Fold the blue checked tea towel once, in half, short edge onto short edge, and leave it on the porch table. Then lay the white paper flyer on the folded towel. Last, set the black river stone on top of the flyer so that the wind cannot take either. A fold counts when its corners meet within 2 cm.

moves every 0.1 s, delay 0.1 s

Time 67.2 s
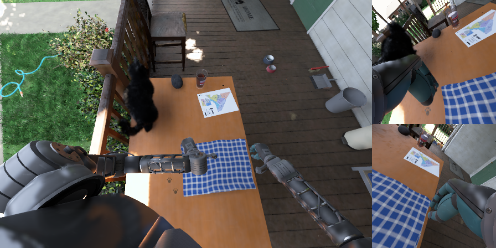C569 R598696281500600500500500600012t514533625i521560625m504560625r487561622e609592183 L508689288500600500538500408000t521456580i518452625m506456574r490460566e427648260

B487487431
R500500500 B487486426
B487484423
B487483422
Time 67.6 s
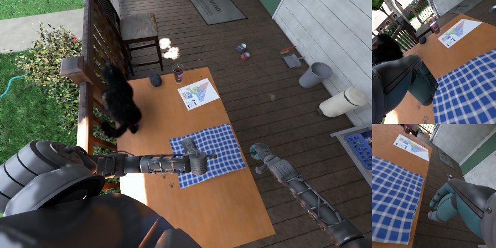C569 R598696281500600500500500600012t514533625i521560625m504560625r487561622e609592187 L508689288500600500538500408000t521456580i518452625m506456574r490460566e426648260

B488483423
B491483427
B493484433
B494486441
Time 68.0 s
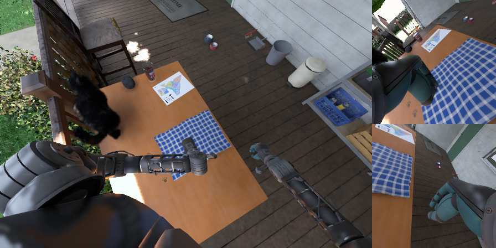C569 R598696281500600500500500600012t514533625i521560625m504560625r487561622e609592187 L508689287500600500538500408000t521456580i518452625m506456574r490460566e426647260

B495489450
B497491461
B498494474
B499497487
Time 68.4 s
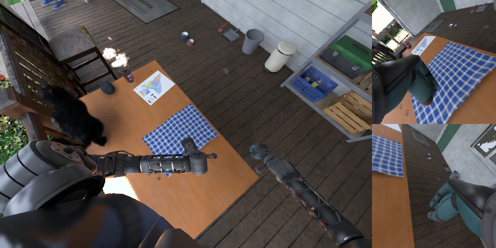C569 R598696281500600500500500600012t514533625i521560625m504560625r487561622e609592187 L508689287500600500538500408000t521456580i518452625m506456574r490460566e426647260

B500501495
B502506497
B504513495
B505521491
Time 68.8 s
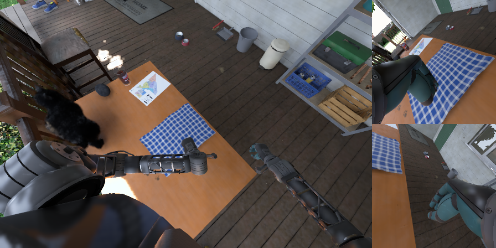C569 R598696281500600500500500600012t514533625i521560625m504560625r487561622e609592187 L508689287500600500538500408000t521456580i518452625m506456574r490460566e426647260

B506528487
B507534484
B508541482
B509547480
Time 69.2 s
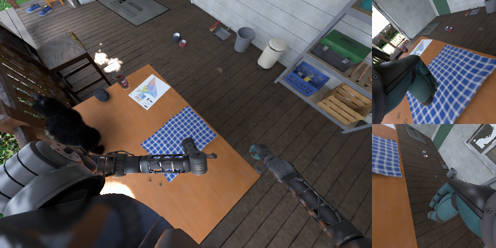C569 R598696281500600500500500600012t514533625i521560625m504560625r487561622e607592188 L508689287500600500538500408000t521456580i518452625m506456574r490460566e425648262

B510552477
B510556475
B509561473
B508565472
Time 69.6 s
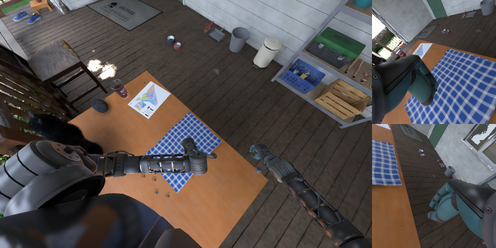C569 R598696281500600500500500600012t514533625i521560625m504560625r487561622e609592187 L508689287500600500538500408000t521456580i518452625m506456574r490460566e426648260

B508568471
B507571470
B504573469
B503574468
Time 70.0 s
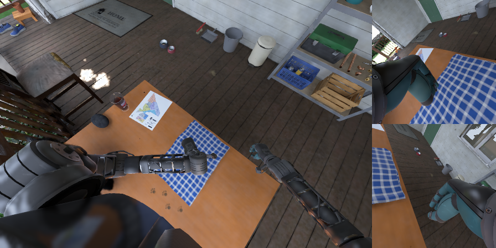C569 R598696281500600500500500600012t514533625i521560625m504560625r487561622e609592187 L508689288500600500538500408000t521456580i518452625m506456574r490460566e426648260

B502573468
B500573469
B498571470
B496569470
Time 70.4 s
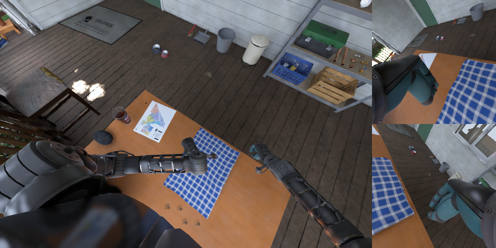C569 R598696281500600500500500600012t514533625i521560625m504560625r487561622e609592187 L508689288500600500539500408000t521456580i518452625m506456574r490460566e426648260

B495566471
B494562473
B493558475
B493553477
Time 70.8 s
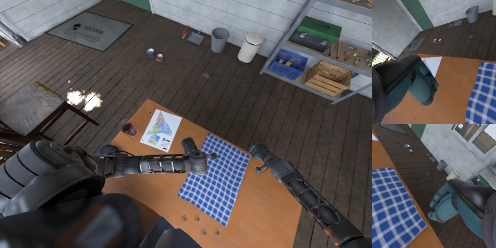C569 R598696281500600500500500600012t514533625i521560625m504560625r487561622e606592187 L508689288500600500538500408000t521456580i518452625m506456574r490460566e424648261

B493547479
B493541482
B493535485
B494528487
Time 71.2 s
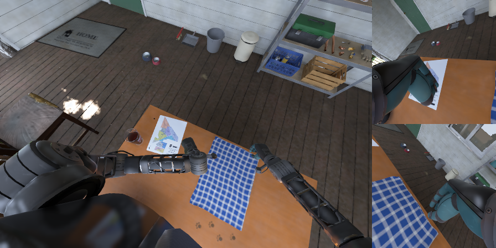C569 R598696281500600500500500600012t514533625i521560625m504560625r487561622e609592187 L508689288500600500538500408000t521456580i518452625m506456574r490460566e426648260

B496522490
B497515493
B498508497
hold
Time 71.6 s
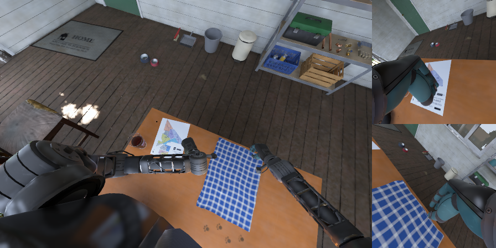C569 R598696282500600500500500600012t514533625i521560625m504560625r487561622e609592187 L508689288500600500538500408000t521456580i518452625m506456574r490460566e426648260

hold
hold
hold
hold
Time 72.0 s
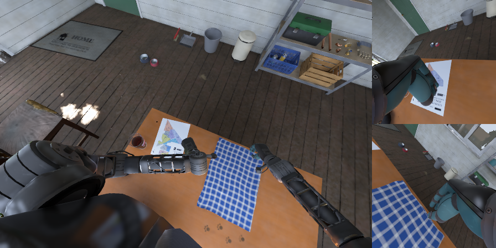C569 R598696281500600500500500600012t514533625i521560625m504560625r487561622e609592187 L508689287500600500538500408000t521456580i518452625m506456574r490460566e426648260

hold
R477503499500497500500t501495500i500505500m500506500r500505500 L491498508500504500500e488499495
R454506498500493500500t501486500i500514500m500515500r500510499 L481496516500508500500e475497498
R441508497500491500500r500510499 L474495520500509500500
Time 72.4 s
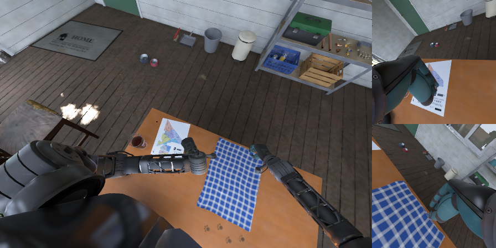C569 R595697281500600500499500600014t515532625i521561625m504561625r487562622e608594186 L507688289500600500537500407000t521456580i518452625m506456574r490460566e424647259

R444507498500492500500m500509500r500509500 L476494521500509500500
R446506498500492500500 L478494520500509500500
R445506497500492500500i500501500 L477495520500509500500
R444507498500492500500 L476496520500509500500
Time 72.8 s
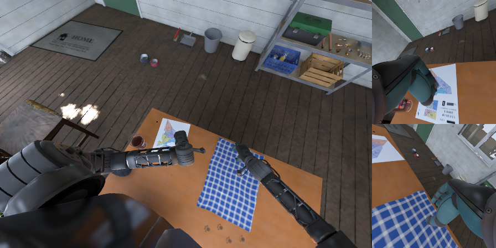C569 R571700280500600500487500599040t515520625i521574626m504574625r487574622e605602186 L497686297500600500524500403000t521456580i518452625m506456574r490460566e411644263

R445507498500492500500e488517512 L477495520500509500500
R445506498500491501500e487516515 L477495520500509500500
R445506497500491501500e486517515 L477494520500510500500e468478519
R444507497500492500500e483518516 L477494520500510500500e469475519
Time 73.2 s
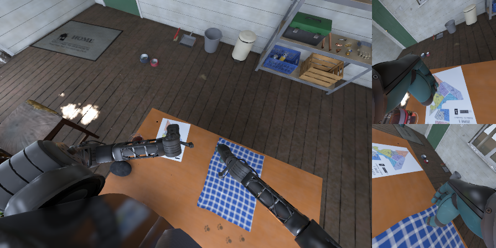C569 R544703279500600500473500596040t515519625i521574626m504574625r487574622e598611193 L486684306500600500508500400000t521456580i518452625m506456574r490460566e394635271

R444507497500492500500 L477494520500509500500e470473517
R445507497500492500500 L477495520500509500500e471471516
R445507497500492500500 L477495520500509499500e472469516
R445507498500491500500 L477495520500509499500e473466517
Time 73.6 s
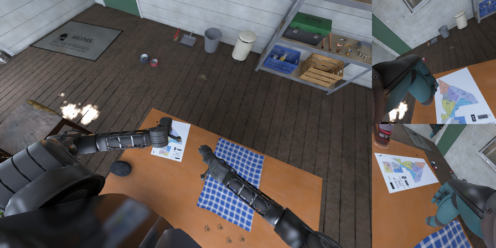C569 R524705277500600500463500593040t515519625i521574626m504574625r487574622e592617198 L477682314500600500496500400000t521456580i518452625m506456574r490460566e385626276

R445506498500491500500 L477495520500509500500e475463517
R445506498500492500500 L477494521500509500500e477459518
R448506497500493500500 L478495519500508500500e481459517
R467504498500495500500 L486497511500505500500
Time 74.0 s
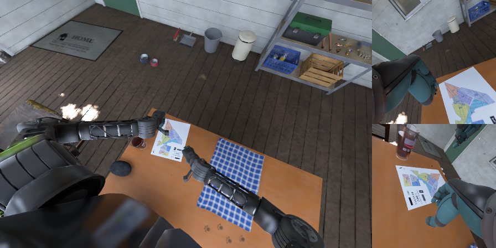C569 R500708276500600500452500588040t515519625i521574626m504574625r487574622e581624207 L467680322500600500482500402000t521456580i518452625m506456574r490460566e374610284

R489501499 L496499504
hold
hold
R497514500
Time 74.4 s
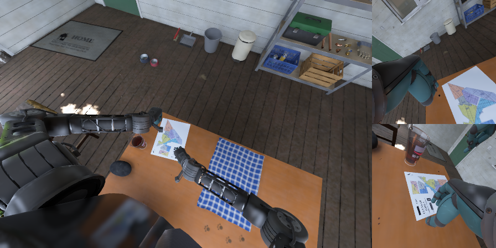C569 R492709275501600500448501585040t515519625i521574626m504574625r487574622e576626210 L464679325500600500478500402000t521456580i518452625m506456574r490460566e371604286

R495528499
R495533498
R497529499
R499525500
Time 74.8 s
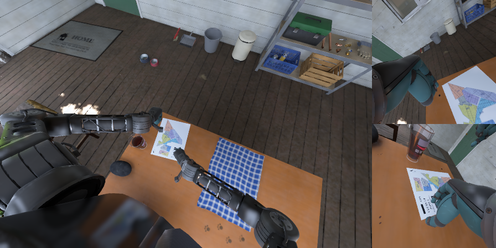C569 R490718275500600500448501585040t515519625i521574626m504574625r487574622e571630209 L464679325500600500478500402000t521456580i518452625m506456574r490460566e371604286

R499521499
R499517500
R500514500
R501508500
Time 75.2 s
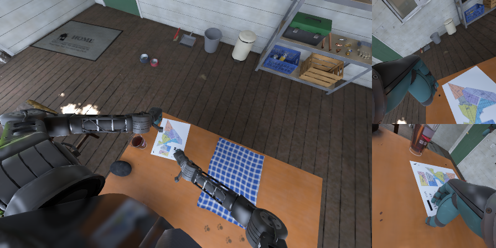C569 R490728275500600500448500585040t515519625i521574626m504574625r487574622e566633208 L464679325500600500478500402000t521456580i518452625m506456574r490460566e371604286

R502508498500500500500
Rt499502499i500503500
Rt499503499i500504500
hold
Rt499506500i500498501m500496501r500495500
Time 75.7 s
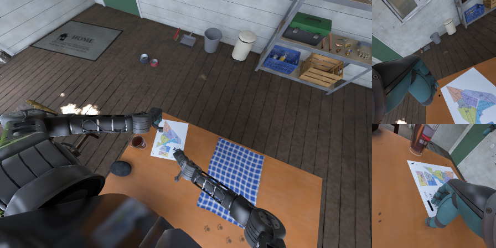C569 R489728276499600500448500585041t515517624i521572625m504574625r487574622e565634208 L464679325500600500478500402000t521456580i518452625m506456574r490460566e371604286

hold
Rt500505501i500497501r500495500
Rt500506500i500496500m500495500r500494500
Ri500495500m500495500r500495500
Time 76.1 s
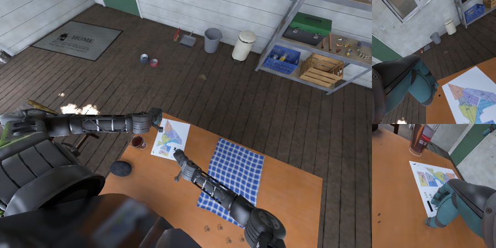C569 R489728276499600500448499585038t515518625i521570626m504570625r487568622e565634208 L464679325500600500478500402000t521456580i518452625m506456574r490460566e371604286

Rt500507500i500494500m500495500r500494500
Rm500495500r500494500
Rt500508500i500493500m500495500r500494500
Rt500510499i500492499m500495500r500494500
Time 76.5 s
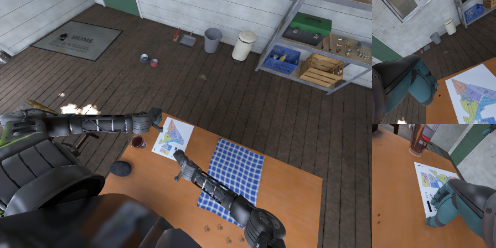C569 R489728276499600500448499585033t515518625i521568626m504563625r487561622e565634208 L464679325500600500478500402000t521456580i518452625m506456574r490460566e371604286

Rt500511499m500495500r500494500
Rt500510499i500491499m500495500r500494500
Ri500494500m500495500r500494500
Rt500508500i500495500m500495500r500494500
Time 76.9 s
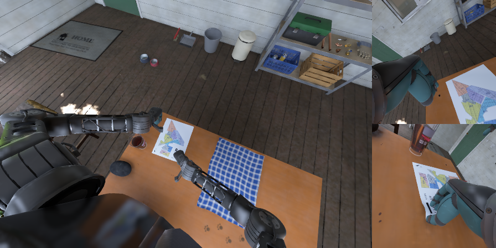C569 R489728276499600500448500585022t515523625i521561626m504558625r487554622e565634208 L464679325500600500478500402000t521456580i518452625m506456574r490460566e371604286

Rt500510500i500494500m500495500r500494500
Rt500511499i500493499m500494500r500495499
Rt500512499i500492500m500495500
Rt500513498i500493499m500494499
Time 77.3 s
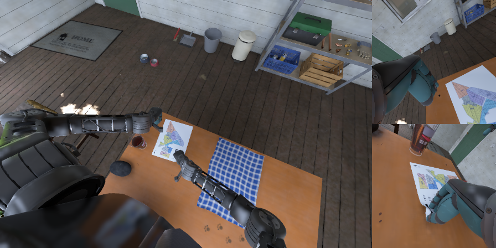C569 R489728275500600499448500585013t515525626i521555626m504552626r487548622e565633208 L464679325500600500478500402000t521456580i518452625m506456574r490460566e371604286

Ri500494499m500496500
Rt500513499i500495499
Rt501513498
Rt501514498
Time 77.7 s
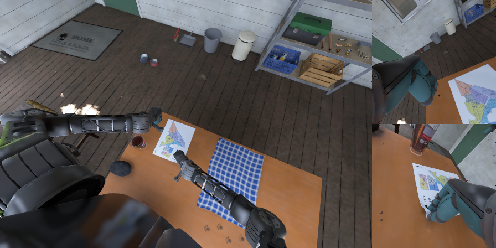C569 R489728275500600499448501585005t514527626i521548625m504547625r487547621e565633208 L464679325500600500478500402000t521456580i518452625m506456574r490460566e371604286

Rt501516498
hold
Rt501517498
Rt501518497i500501500
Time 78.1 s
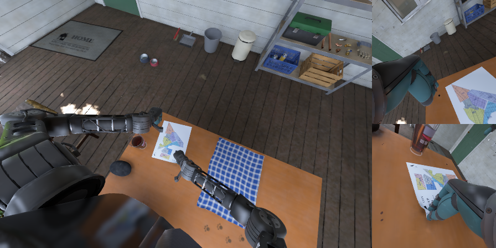C569 R489727275500600498448501585003t514529627i521546624m504547626r487547621e565633208 L464679325500600500478500402000t521456580i518452625m506456574r490460566e371604286

Rt501522495i500497499m500497499
Rt502528491i499494497m501495497
Rt503532489i499493497m501494497
hold
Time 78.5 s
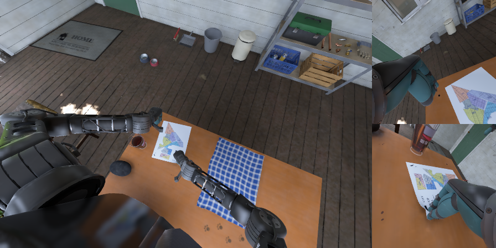C569 R489727275500600498448502585000t514531627i520544623m504546625r487547621e565633208 L464679325500600500478500402000t521456580i518452625m506456574r490460566e371604286

hold
hold
hold
R501497501e504499499
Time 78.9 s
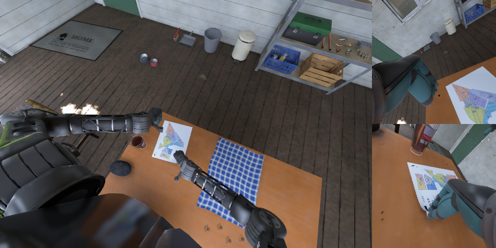C569 R489727275500600498448501585000t514532627i520543623m505545625r487547621e565633208 L464679325500600500478500402000t521456580i518452625m506456574r490460566e371604286

R501485500e510495499
R500474501e514493499
R500473499e514492499
R500482499
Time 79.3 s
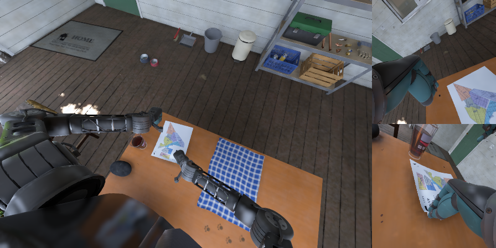C569 R490720275500600500448500585000t514534626i520545624m504546625r487547621e569631208 L464679325500600500478500402000t521456580i518452625m506456574r490460566e371604286

hold
R500500500
hold
hold
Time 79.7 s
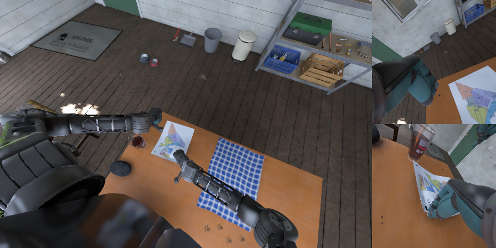C569 R490717275500600500448500585000t514534626i520545624m504546625r487547621e571630208 L464679325500600500478500402000t521456580i518452625m506456574r490460566e371604286

hold
hold
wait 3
R504479495
R509457491
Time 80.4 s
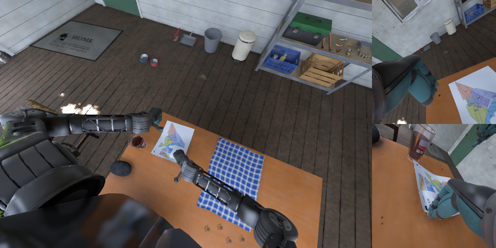C569 R490717274500600500448500585000t514534626i520545624m504546625r487547621e573629208 L464679325500600500478500402000t521456580i518452625m506456574r490460566e371604286

R512447489e530480495
R511448489e528478497 L500500500
R510448489e525478497
R510449489e524478496
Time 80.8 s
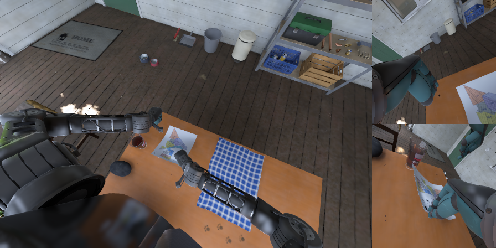C569 R494697270500600500448500585000t514534626i520545624m504546625r487547621e583622206 L464679325500600500478500402000t521456580i518452625m506456574r490460566e371604286

R511449489e522478497
R512450489e521477496
R515454489e521476493
R520460488e522475488
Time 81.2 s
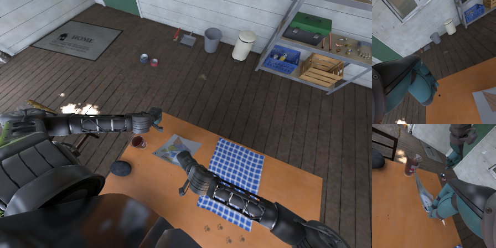C569 R498675265500600500448500585000t514534626i520545624m504546625r487547621e593613204 L464679325500600500478500402000t521456580i518452625m506456574r490460566e371604286

R530471487500501500500e525474477
R540481486
R548490486499501500500
R551494486499501500500
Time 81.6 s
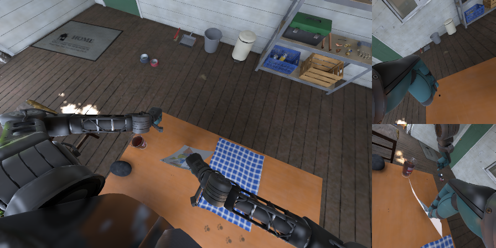C569 R513662259500600501449499586000t514535626i520545624m504546625r487547621e606599190 L464679325500600500478500402000t521456580i518452625m506456574r490460566e371604286

R552495485500501500500
R552495485500501500500
R552495485500501500500
R552495485500501500500
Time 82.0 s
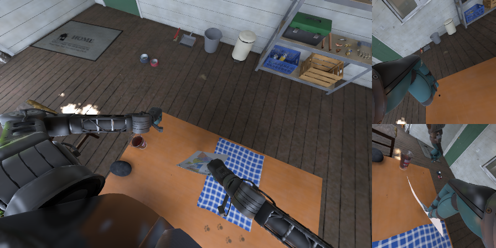C569 R533660254500600500450500586000t514535626i520545624m504546625r487547621e611590173 L464679325500600500478500402000t521456580i518452625m506456574r490460566e371604286

R552495485
R552495486499502500500
R551496486
R549499485500501500500
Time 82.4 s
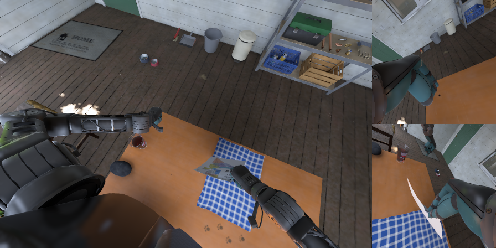C569 R555657248500600500451500587000t514535626i520545624m504546625r487547621e610579153 L464679325500600500478500402000t521456580i518452625m506456574r490460566e371604286

R543505486
R535514488500501500500
R524528491
R514540491e503504507
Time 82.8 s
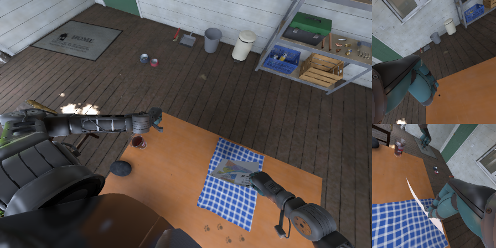C569 R573659242500600501453499588000t514535626i520545624m504546625r487547621e607575142 L464679325500600500478500402000t521456580i518452625m506456574r490460566e371604286

R506547490
R504548489
R504548483
R506544478
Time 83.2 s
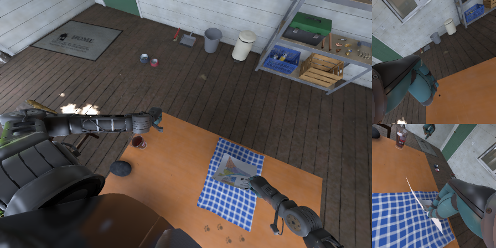C569 R578681237499600500453500588000t514535626i520545624m504546625r487547621e608580147 L464679325500600500478500402000t521456580i518452625m506456574r490460566e371604286

R508542474
R508540472500500499500
R508539472
R508537473
